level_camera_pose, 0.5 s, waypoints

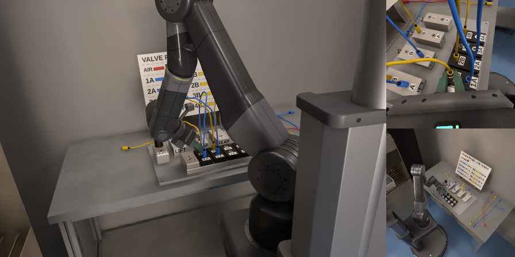R -13 453 912, 52 75 41, 62 0 -78, 14. Base. Camera 523, -3 38 92, 100 7 0
R497613478552575541562500422014 B500500500

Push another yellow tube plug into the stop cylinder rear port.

R497613478551576541562500422032
